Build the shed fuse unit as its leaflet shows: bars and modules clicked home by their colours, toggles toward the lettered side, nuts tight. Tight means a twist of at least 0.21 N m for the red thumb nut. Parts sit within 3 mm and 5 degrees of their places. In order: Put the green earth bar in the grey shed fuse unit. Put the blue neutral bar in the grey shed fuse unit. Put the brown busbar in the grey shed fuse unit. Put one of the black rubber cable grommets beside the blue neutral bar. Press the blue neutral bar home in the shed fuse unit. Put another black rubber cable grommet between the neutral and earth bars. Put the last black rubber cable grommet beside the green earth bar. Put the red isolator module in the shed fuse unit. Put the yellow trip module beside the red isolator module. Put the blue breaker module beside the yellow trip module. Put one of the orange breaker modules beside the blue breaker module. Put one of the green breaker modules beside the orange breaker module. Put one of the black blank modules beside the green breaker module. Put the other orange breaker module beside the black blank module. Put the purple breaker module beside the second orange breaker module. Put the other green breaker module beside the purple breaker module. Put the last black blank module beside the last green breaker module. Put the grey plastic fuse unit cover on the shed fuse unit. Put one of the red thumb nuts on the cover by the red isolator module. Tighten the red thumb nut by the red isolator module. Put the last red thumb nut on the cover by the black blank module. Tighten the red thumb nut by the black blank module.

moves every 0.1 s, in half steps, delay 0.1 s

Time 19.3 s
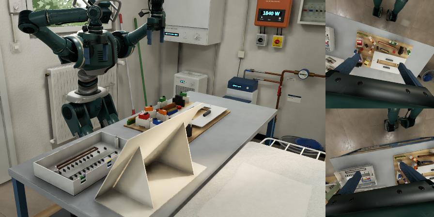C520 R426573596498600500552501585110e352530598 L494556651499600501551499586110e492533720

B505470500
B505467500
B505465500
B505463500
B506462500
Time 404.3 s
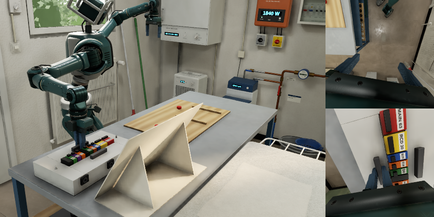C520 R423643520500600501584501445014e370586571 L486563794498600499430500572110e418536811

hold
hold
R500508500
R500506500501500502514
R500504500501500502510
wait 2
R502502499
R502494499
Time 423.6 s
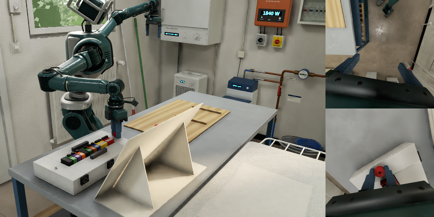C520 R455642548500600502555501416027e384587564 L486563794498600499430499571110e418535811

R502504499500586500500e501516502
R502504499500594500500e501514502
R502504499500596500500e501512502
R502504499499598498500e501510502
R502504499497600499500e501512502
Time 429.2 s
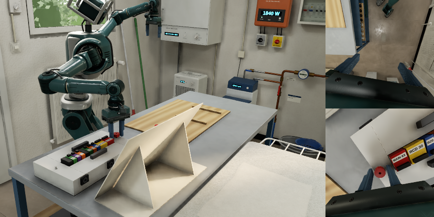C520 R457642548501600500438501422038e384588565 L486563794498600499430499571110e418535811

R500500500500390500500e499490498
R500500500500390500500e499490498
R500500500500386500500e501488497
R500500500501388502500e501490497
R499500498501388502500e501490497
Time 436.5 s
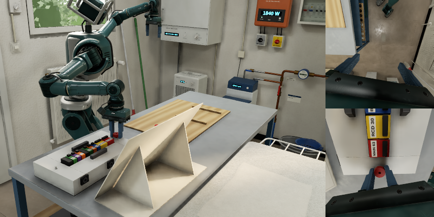C520 R458643547500600498415501552028e384594566 L486563794498600499430499572110e418535811

R502500499499598498500e501516504
R502500499499594498500e501516504
R500500500500576500500e501512504
R500500500500556500500e501510504
R500500500500532500500
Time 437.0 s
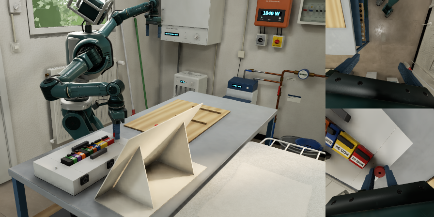C520 R457643546499600499476501597028e385597567 L486563794498600499430499572110e418535811

hold
hold
hold
R500500500500500500514
R500500500500500500510
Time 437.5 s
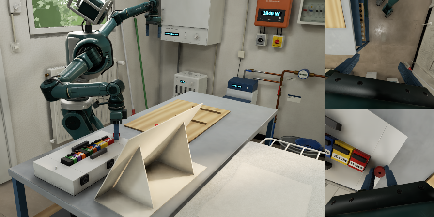C520 R457643546499600499485501599032e385598567 L486563794498600499430499571110e418535811

hold
hold
R500500500500488500500
R500500500500466500500
R500500500500438500500e497490497
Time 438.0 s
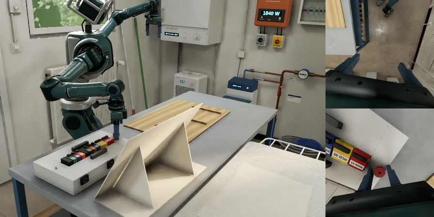C520 R457643546499600499475501597038e385597566 L486563794498600499430499571110e418535811

R500500500500410500500e497488497
R500500500500394500500e497486497
R502498499500390500500e497484497
R500500500500390500500e497484497
R500500500500390500500e497484497
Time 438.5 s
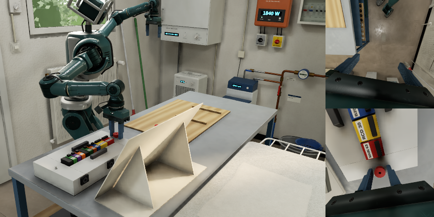C520 R458643547500600498409501541038e384593566 L486563794498600499430499572110e418535811

R500500500500386500500e497484497
R500500500500388500500e499486496
R500500500500388500500e497486497
R500500500500388500500e499488498
R500498500500388500500e499488498
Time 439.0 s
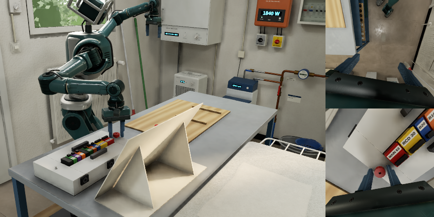C520 R457643548501600499417501444038e384589565 L486563794498600499430499572110e418535811

R499500498500388500500e499488498
R500500500500388500500e499488498
R500500500500388500500e499488498
R500500500500388500500e499490498
R500500500501390502500e501490497
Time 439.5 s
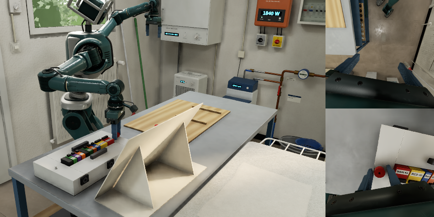C520 R456643548501600501504500400038e383586564 L486563794498600499430499571110e418536811

R500500500501390502500e501490497
R500500500502386499500e499490498
R500500500502388499500e497492499
R500500500500388500500e500492500
R500500500500388500500e500492500
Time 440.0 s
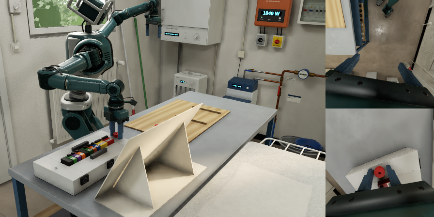C520 R455642547500600501586501450038e383584564 L486563794498600499430499572110e418536811

R500500500500390500500e499488498
R498502501500388500500e499492498
R500500500500386500500e500494500
R500498500500400500500e502494499
R499500498500422500500e502494499
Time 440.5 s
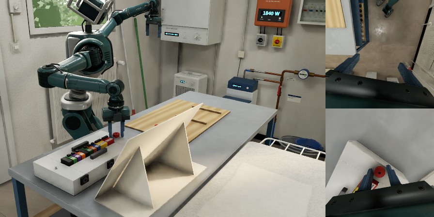C520 R456642545499600500590501543038e383582564 L486563794498600499430499572110e418535811

R500500500501450502500e502500499
R500500500500478500500e502498499
hold
hold
R500498500
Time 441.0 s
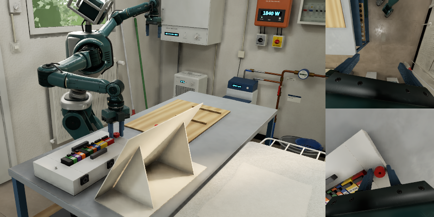C520 R456643545498600500578501563038e383581564 L486563794498600499430499571110e418535811

hold
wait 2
R500500500500506500495
R500500500500510500500
R500500500500508500495
hold
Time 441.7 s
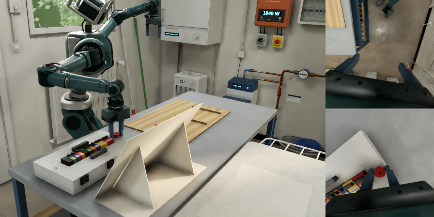C520 R456643545498600500581501559030e383581564 L486563794498600499430499572110e418535811

R500500500500502500495
hold
R500500500500500500495
hold
R500500500500502500495
R500500500500520500500
R500500500500540500500
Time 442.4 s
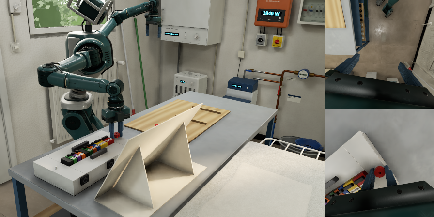C520 R456643545498600500582501557027e383581563 L486563794498600499430499571110e418535811

R500500500500566500500e500508500
R500500500500586500500e501514502
R502500499500594500500e501512502
R502500499500596500500e502502499
R502500499500598500500e500506500
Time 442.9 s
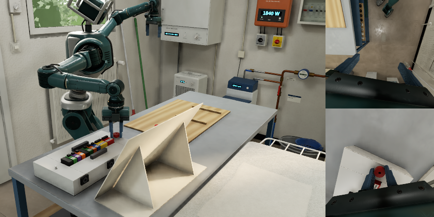C520 R455643546499600501600501492027e384583564 L486563794498600499430499572110e418535811

R500500500500596500500e501510502
R502500499500596500500e501508502
R502500499498594501500e500506500
R502500499498578501500e500506500
R502500499500558500500e500504500
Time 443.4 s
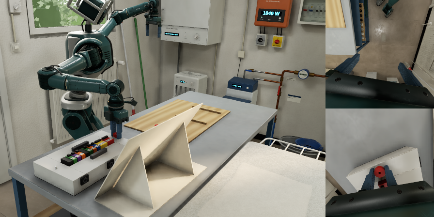C520 R455643547500600501560501420027e384585564 L486563794498600499430499571110e418536811

R502500499499532498500
hold
hold
hold
R502500499500518500500
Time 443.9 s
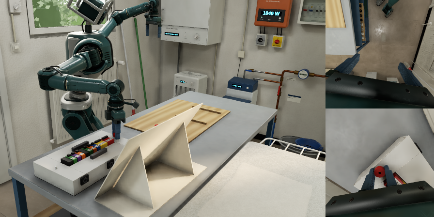C520 R455643548500600501543501410027e383585564 L486563794498600499430499572110e418536811

R502500499500540500500
R502500499500568500500e499508503
R502500499500586500500e499514503
R502500499499596498500e499512503
R502500499499598498500e499512503
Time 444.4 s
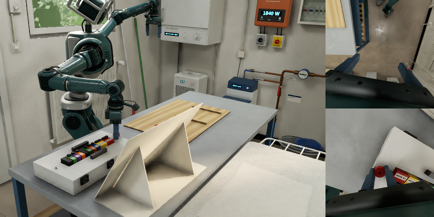C520 R456643548501600501492501400027e384587564 L486563794498600499430499571110e418536811

R502500499500596500500e501510502
R502500499500596500500e501510502
R502500499498596501500e501510502
R501500497498594501500e501510502
R501500497500578500500e501510502
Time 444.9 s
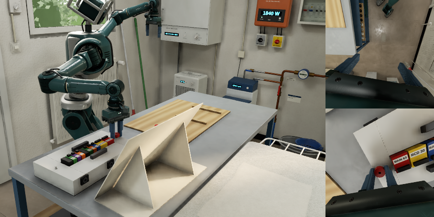C520 R457643548501600500419501442027e384589565 L486563794498600499430499572110e418535811

R502500499499556498500e501508502
R502500499498532501500
R500500500500512500504
R500500500500502500500
hold
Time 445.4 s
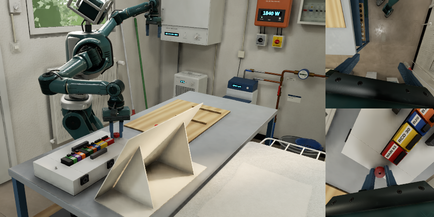C520 R458643547501600499404501474027e384590565 L486563794498600499430499571110e418535811

hold
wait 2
R501500502500518500500
R501500502500542500500
R501500502500566500500e501510502
R500500500500586500500e503516503
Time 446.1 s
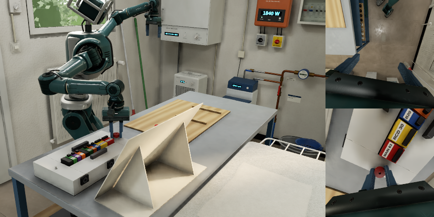C520 R458643547501600499400501500026e384591565 L486563794498600499430499571110e418535811

R501500502500594500500e503516503
R501500502500598500500e503514503
R503500501500596500500e503514503
R503500501500596500500e503514503
R503500501500598500500e503514503
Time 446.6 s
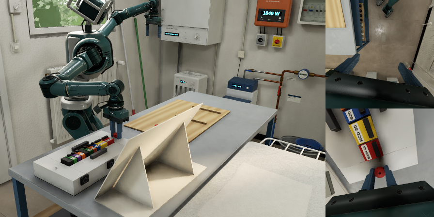C520 R458643546499600498435501576026e384595566 L486563794498600499430499572110e418535811

R503500501500594500500e503516503
R503500501500578500500e503514503
R502500499500556500500e503510501
R502498499500532500500
hold
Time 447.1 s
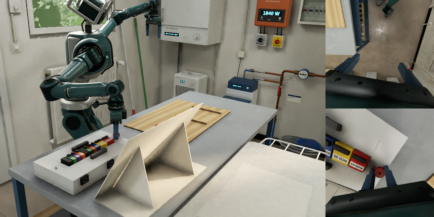C520 R457643545498600499489501599026e385598567 L486563794498600499430499571110e418536811

hold
hold
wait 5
R502498499500500500515
R502498499500500500512
hold
